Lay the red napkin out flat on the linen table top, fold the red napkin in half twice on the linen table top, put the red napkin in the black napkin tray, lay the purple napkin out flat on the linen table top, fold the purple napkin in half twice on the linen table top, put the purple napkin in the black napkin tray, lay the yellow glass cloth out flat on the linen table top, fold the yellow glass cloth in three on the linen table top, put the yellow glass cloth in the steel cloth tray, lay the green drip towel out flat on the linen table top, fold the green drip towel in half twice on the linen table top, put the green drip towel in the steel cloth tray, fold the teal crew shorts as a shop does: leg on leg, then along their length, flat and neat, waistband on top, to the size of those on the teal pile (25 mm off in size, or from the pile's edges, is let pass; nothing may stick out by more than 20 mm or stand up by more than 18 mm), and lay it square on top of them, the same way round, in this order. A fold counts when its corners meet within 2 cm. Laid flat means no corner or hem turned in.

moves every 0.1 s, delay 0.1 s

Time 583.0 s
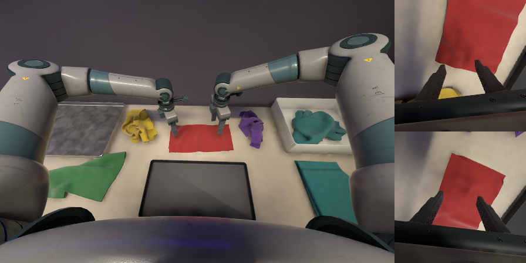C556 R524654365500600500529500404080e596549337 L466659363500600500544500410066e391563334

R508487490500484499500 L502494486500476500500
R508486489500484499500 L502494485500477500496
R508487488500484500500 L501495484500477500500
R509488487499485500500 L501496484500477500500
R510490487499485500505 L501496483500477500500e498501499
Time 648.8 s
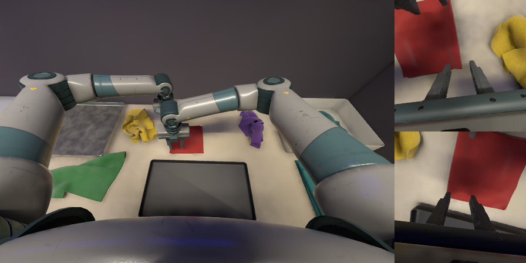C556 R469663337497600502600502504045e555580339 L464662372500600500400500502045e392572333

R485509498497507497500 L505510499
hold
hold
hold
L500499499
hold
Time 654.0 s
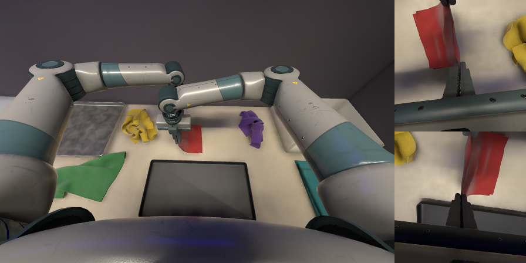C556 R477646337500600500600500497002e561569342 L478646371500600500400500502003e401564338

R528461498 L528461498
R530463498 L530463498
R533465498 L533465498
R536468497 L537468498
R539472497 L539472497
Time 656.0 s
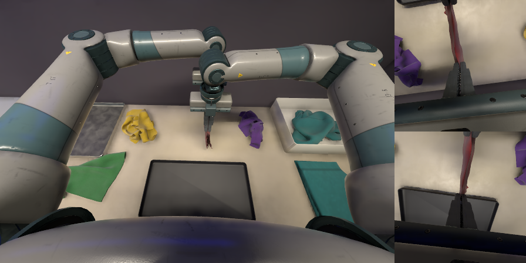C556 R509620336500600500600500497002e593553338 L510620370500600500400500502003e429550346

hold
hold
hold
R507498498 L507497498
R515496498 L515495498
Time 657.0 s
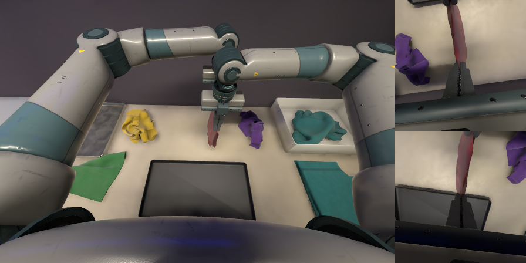C556 R520618336500600500600500497002e604552333 L521618370500600500400500502003e440549346

R529493498 L529493497
R517496498 L517495498
hold
hold
hold
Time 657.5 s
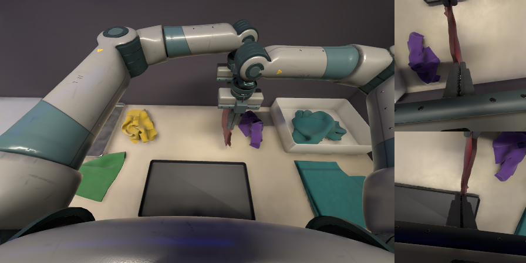C556 R531616335500600500600500497002e615551328 L532616369500600500400500502003e450549346

hold
hold
hold
L498499498
hold
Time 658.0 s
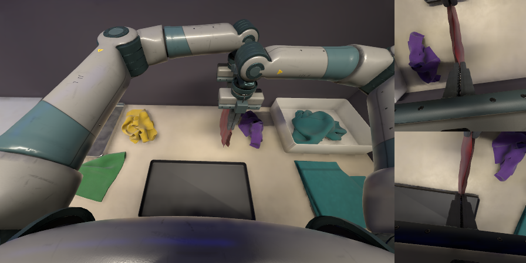C556 R531616335500600500600500497002e615551327 L533616369500600500400500502003e451549346

hold
hold
L499499499
hold
hold
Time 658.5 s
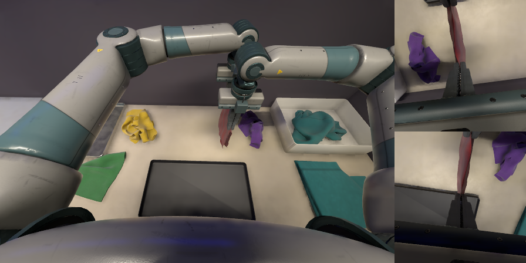C556 R531616335500600500600500497002e615551327 L532616369500600500400500502003e450548346

B496501500
B486504500
B474507500
B462511500
B452514500
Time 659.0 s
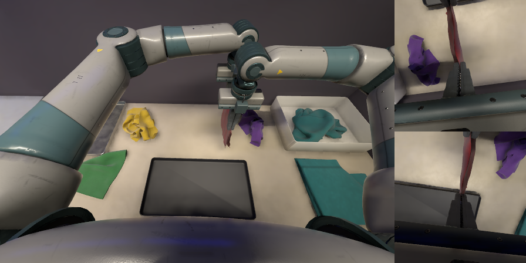C556 R531616334500600499600500497002e614550325 L532616368500600500400500502003e449548344

B444516500
B440517500
B439517500
B440517500
B444516501
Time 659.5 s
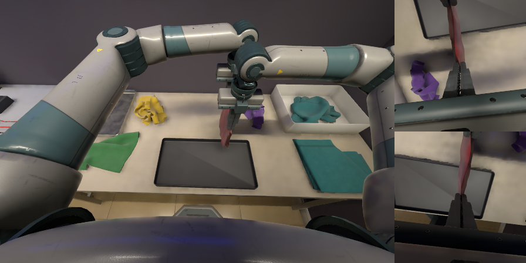C556 R531616335500600500600500497002e615551328 L532615369500600500400500502003e450548346

B450514500
B459511500
B469509500
B482505500
hold
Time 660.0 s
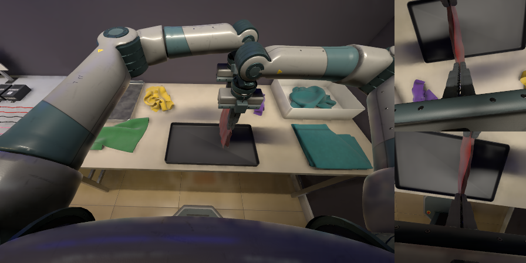C555 R532616336500600500600500497002e616551329 L532615370500600501400500502003e451549347

hold
hold
hold
hold
hold
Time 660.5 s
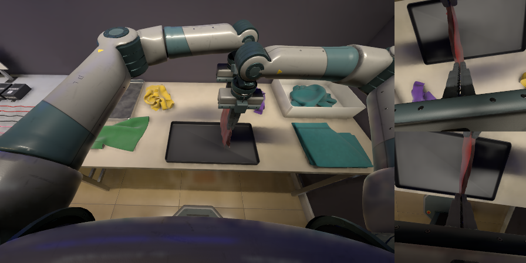C556 R531616335500600500600500497002e615551326 L532616369500600500400500502003e450549345

hold
hold
hold
R499499499
hold
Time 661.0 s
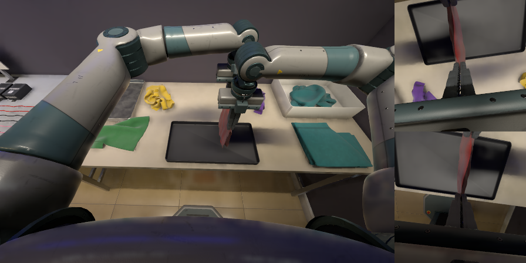C556 R531616335500600500600500497002e615551327 L532616369500600500400500502003e450549346

hold
hold
hold
hold
hold
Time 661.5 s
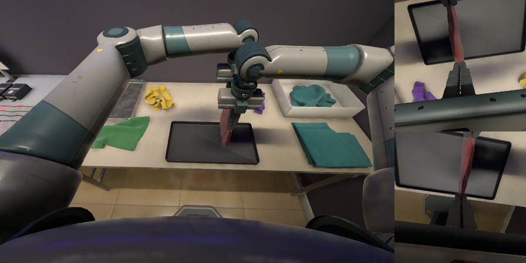C556 R531616335500600500600500497002e615551327 L532616369500600500400500502003e450549346

hold
hold
hold
hold
hold
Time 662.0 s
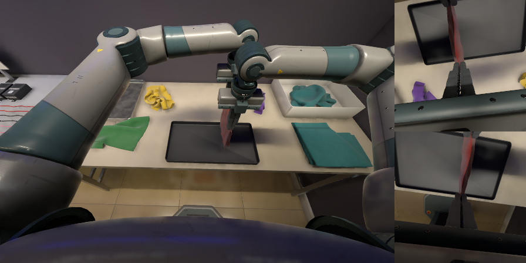C556 R531616335500600500600500497002e615551327 L532616369500600500400500502003e450549346

hold
hold
hold
hold
hold
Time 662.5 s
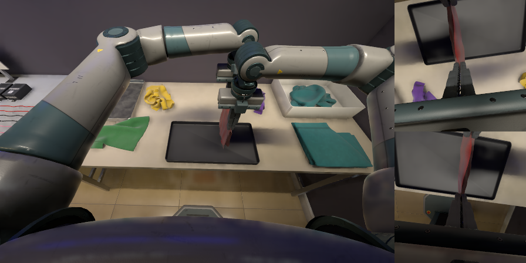C556 R531616335500600500600500497002e615551327 L532616369500600500400500502003e450549346

hold
hold
R500505498500500499500 L499505498500500499500
R501513497500500497500 L500513497500500497500
R502524495500500495500 L501525495500500494500
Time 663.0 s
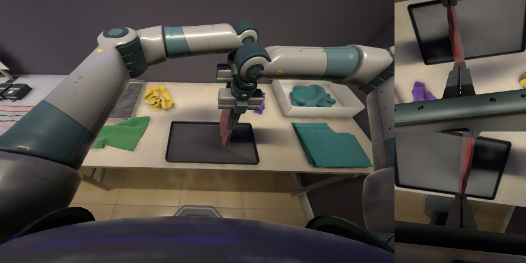C556 R532617335501600500600499497002e615551328 L532617369500600500400500502003e450549346

R500532494500500492500 L500532494500500492500
R490532495500500491500 L490532495499500490500
R478527496500500490500 L478527497499500489500
R468519498500500490500 L468519498500500490500
R462514497500500491500 L462515497500500491500
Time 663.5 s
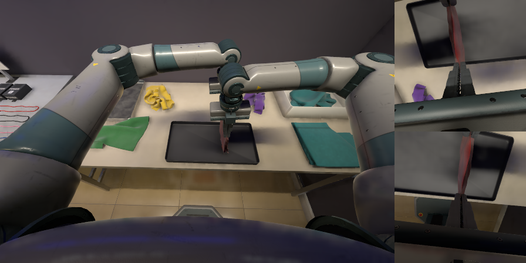C556 R528629334512599499599488497002e606557332 L529629368512599500401512502003e440559346

R461512498500500491500 L460513497500500491500
R461512498500500491500 L461513498499500491500
R462515499500500491500e438502516 L463515499499500491500
R463518500500500491500e437493514 L464517500499500490500e449521486
R465520500501500490500 L465520500499500490500
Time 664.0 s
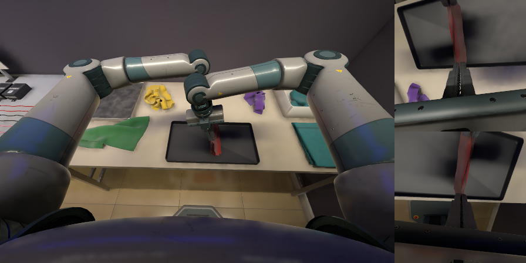C556 R513634333525597499597475497002e582559341 L514634367525597500403525502003e418566343

R466521500501500490500 L466521500500500489500
R467522500500500490500 L467523500500500489500
R468523500500499490500e439506500 L468523500500500489500
R469524500500499490500e437500497 L469524500500500490500
R469525500501500491500 L469525500500500491500
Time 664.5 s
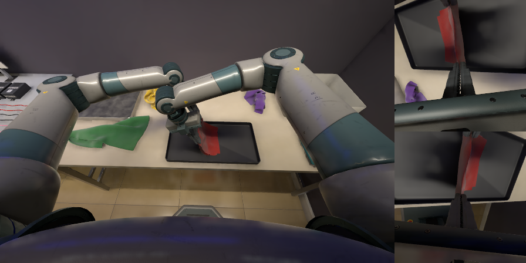C556 R499643334540592498592460498002e557559343 L500643368540592499408540502003e398575335

R470525500501500492500 L470526500500500491500
R471527499500500492500 L471528499500500491500
R472527500500499492500 L472528500500500491500
R472527500500500492500 L471528500500500492500
R471527500501499493500 L471527500500500492500
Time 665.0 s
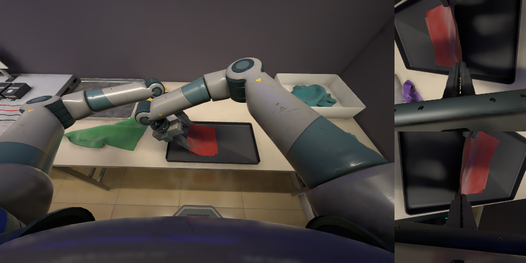C556 R487655334551586498586449498002e534565339 L488655368551586499414551502003e384585324

R472526499501500494500 L471526500500500493500
R475522499501499495500 L474522500500500494500
R480517499e470522483 L480517500
R488510499501499498500 L488510500
hold
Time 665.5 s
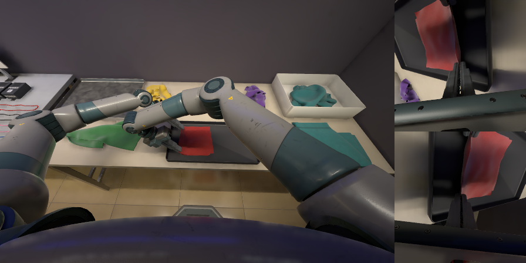C556 R477664334558581498581442498002e516574331 L477664369559581498419559502003e376591315

R500501500 L499501499500500500500
R501500499500500500500
hold
hold
R501499499500500500520 L501499499500500500519
hold
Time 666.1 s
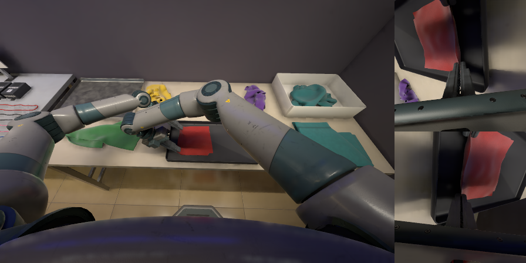C556 R476665334559581499581441498002e514576330 L476665369559581498419559502003e375592314

hold
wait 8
R502499499 L502499499
hold
hold
hold
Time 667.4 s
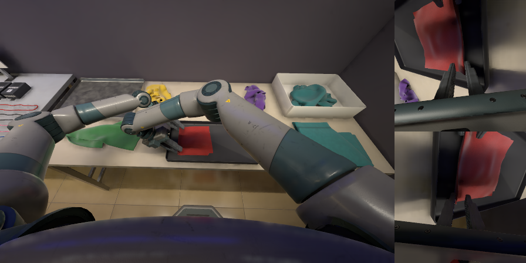C556 R476665334559581499581441498022e514576330 L477665369559581498419559502022e375592314

hold
R496493499500500502500 L496493499500500502500
R492487500500500505500 L492487499500500505500e496486504
R489478500500500511500 L489478499501500511500
R489472500500500517500 L490472499501500516500
R492469500501501521500 L493469499501500521500
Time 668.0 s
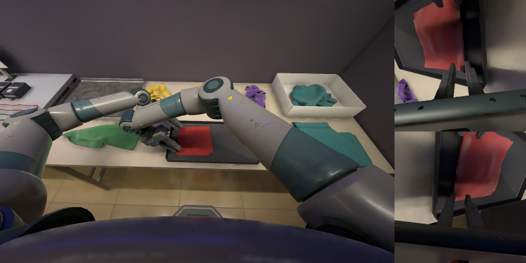C556 R474661335555584499584445498022e516573332 L474662369555584498416555502022e375588315

R495470500501501523500 L497470499500500523500
R501472499501501524500 L503472499500500524500
R506473499500500524505 L508475500501500525500
R515479499500500523500 L510477499501500524500
R525485498500500521516 L509479499501500522500
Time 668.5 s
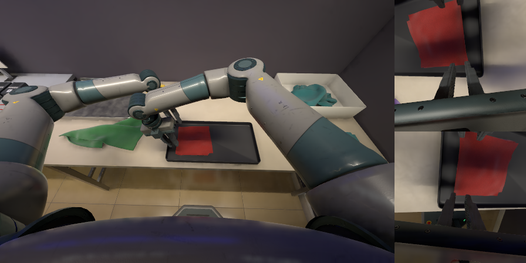C556 R472650335526597500597474497022e537564340 L473650369527596499404527502022e383575326

R541493497500500516500 L506482499501500517500
R554499496500500511508 L503484499500500511500
R562504496500500507500 L501488499500500508500
R563507496500500505504 L500491499500500505500e512489507
R555507496 L501494499500500504500
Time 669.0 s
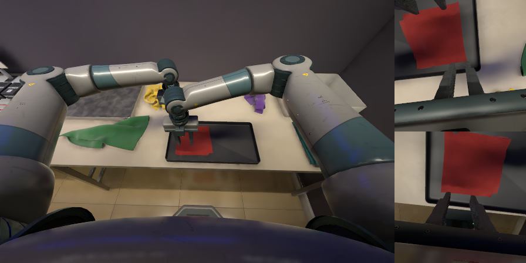C556 R488647334504600500600496497046e568564342 L475643369504600500400504503022e394567335

R543506497499500502500 L500496499500500503500
R526504498
R513502498
hold
R501499499500500500500
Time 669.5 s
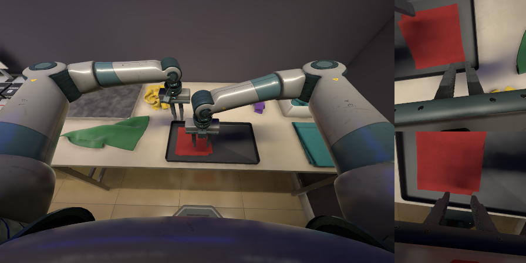C556 R504650334500600500600500497050e586565339 L475643369500600500400500503022e396565336

R500499499
hold
hold
hold
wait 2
R509502499500500500485 L498503490500500500493
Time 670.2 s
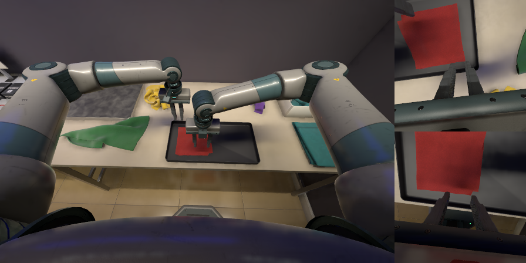C556 R504650334500600500600500497050e587565339 L475643369500600500400500503022e397565336

R520506500500500500460 L494508479500500500478
R531511501500500500472 L491516464
R537514502500500500490 L489522453
R533516502 L490526446
R525517503 L491528443
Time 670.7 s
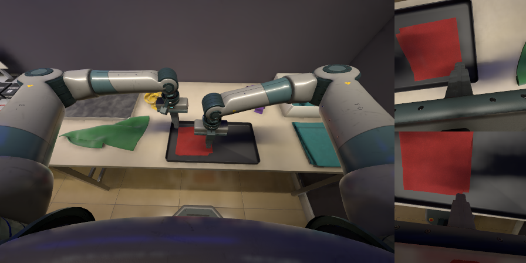C556 R514654335500600500600500498000e595567336 L472648357500600500400500503000e392568334

R516519503 L493529442500500500500
R511521503 L494530444
R507522502 L496531458
R504522501 L497530474
R502519500 L498526488
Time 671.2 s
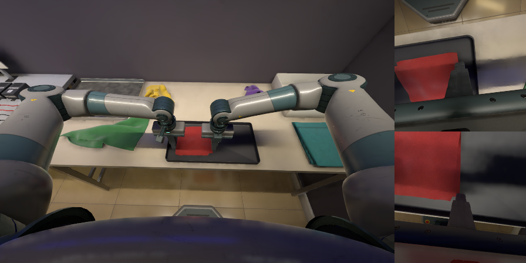C556 R520662336500600500600500498000e601571333 L469661336500600500400500503000e386578328

R501516499 L499520495
L500512498
hold
hold
R500500499
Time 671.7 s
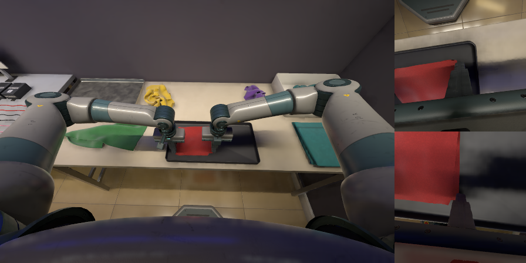C556 R520667336500600500600500497000e601575332 L469668335500600500400500503000e386583327

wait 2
R500502499 L500502499
R500505499 L500505499
R501507499 L500507499
R501507499 L500507499
R501505499
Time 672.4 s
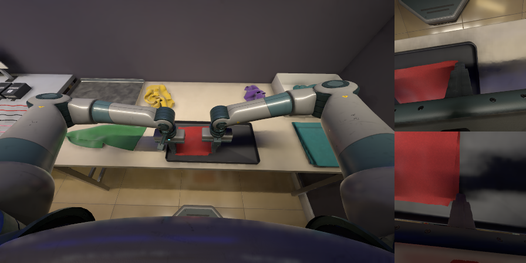C556 R520669336500600500600500498000e601576332 L469669335500600500400500503000e386584326

L500502499
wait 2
R500501499
R498501498
R497501497
R495501496
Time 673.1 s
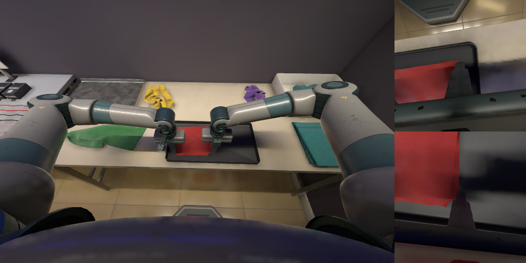C556 R520670336500600500600500497000e601577332 L469670335500600500400500503000e386585327

R494501495
R494501495
R494501495
R494501495
R494501495
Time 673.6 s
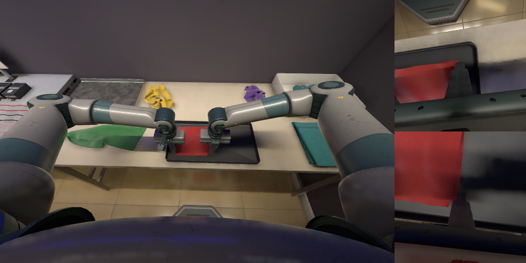C556 R518670335500600500600500497000e599577333 L469670335500600500400500503000e386585326

R494501495
R495501496
R496501497
hold
hold
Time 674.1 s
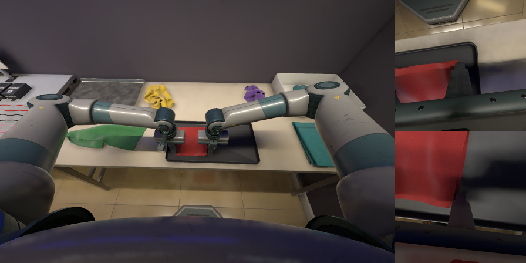C556 R515670334500600500600500497000e597578333 L469670335501600500400500503000e386585326

R499501498
hold
hold
hold
hold
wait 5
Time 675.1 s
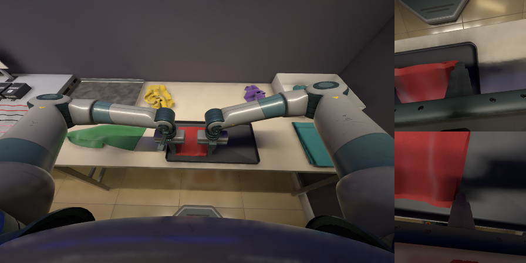C556 R515670334500600500600500497000e596578334 L469670335500600500400500503000e386585326

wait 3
R501498498
R500494498500501500514
R499488498500504500510
R497481497500509500528
R492477495500514500500
R487476492500518500534
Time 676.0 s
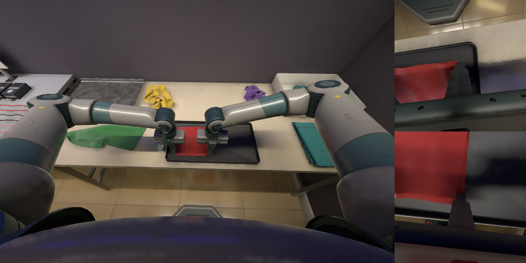C556 R515667333500600500600500493003e596577334 L469670335501600500400501503000e386585326

R484479491500517500500
R485483492500514500500
R490489494
R495494496500504500500
hold
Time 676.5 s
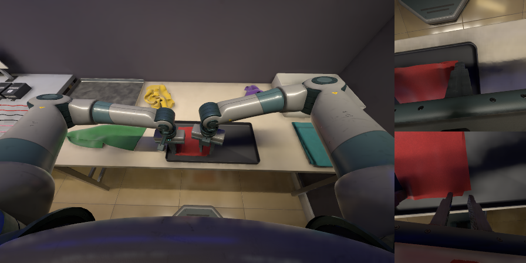C556 R509659331500600500596500473037e592575336 L469670335501600500400501503000e387585326

hold
hold
L500497500
L500492500500500500514
L500483501500500500507
L500474503500500500514
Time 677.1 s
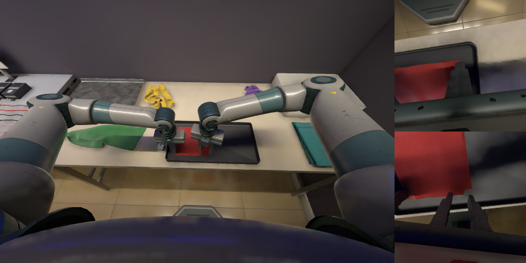C556 R509659330500600500596500472037e592575336 L469669335500600500400500503000e386584326

L500467513
L499463526500500500507
L499463539
L498466545500500501506e505472511
L499469549
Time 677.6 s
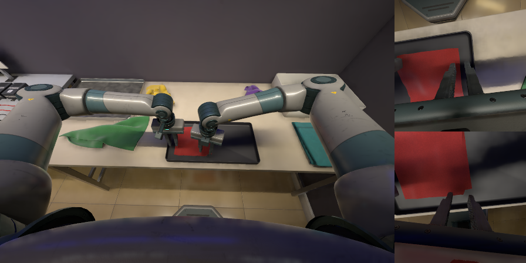C556 R509659330500600500596500472037e592575336 L469657342501600500400501503021e386576329

L498472550500500500503
L498477544
L498482534
L499489520
L500494509
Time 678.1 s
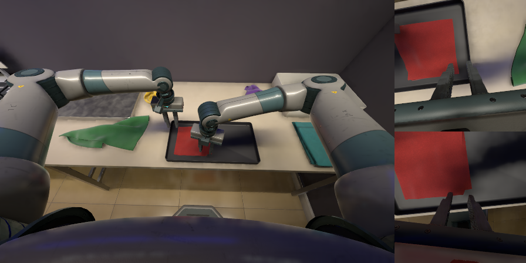C556 R509658330500600500596500472037e592575336 L468646361501600499400501503030e388567332

hold
hold
hold
R501500499500497500500
R501501499500493500505
R502502499500487500500
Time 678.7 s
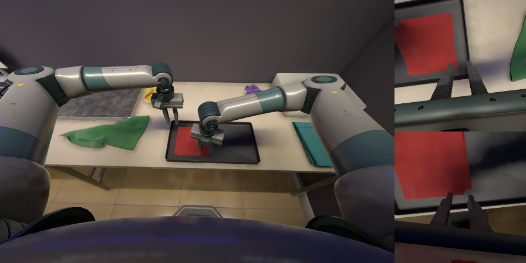C556 R509658330500600500596500472037e592575336 L467645363501600500400501503030e389566333

R502503499500482500500
R502505499500479500500
R502506499500479500500
R502507499500479500500
R502508499500478500500
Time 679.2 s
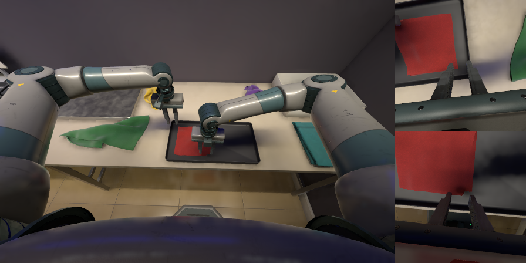C556 R510660330500600500600500499042e592574336 L467645363501600500400501503030e389566332

R502509499500478500500e498497501
R501510499501479500500
R501512499501485500500
R500513499500491500500
R500512499
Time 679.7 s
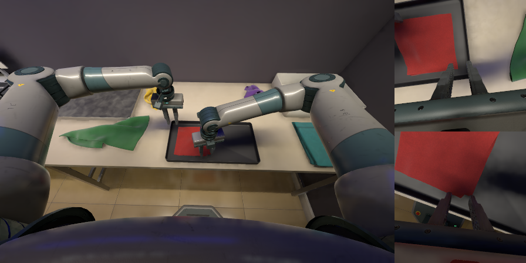C556 R510665330500600500597500525042e591574336 L467645363501600500400501503030e389567332

R500509499
R501506499
hold
hold
hold
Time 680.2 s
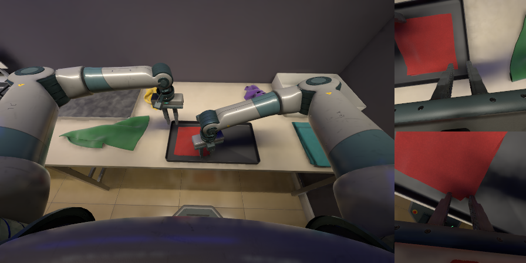C556 R510668330500600500596500528042e591576336 L467645363501600500400501503030e389567332

R500499499
hold
R500500499
R500502499
R500503499
R500504499
R500503499
hold
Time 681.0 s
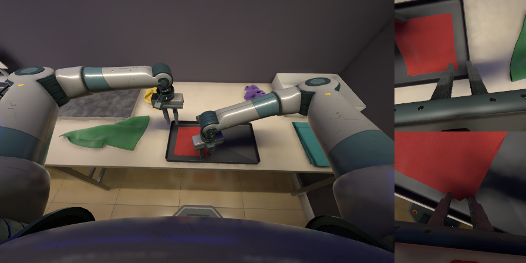C556 R510669330500600500596500528041e590577336 L467645363501600500400501503030e389567332

hold
R501502499500500500495
hold
hold
hold
R501502499500500500496
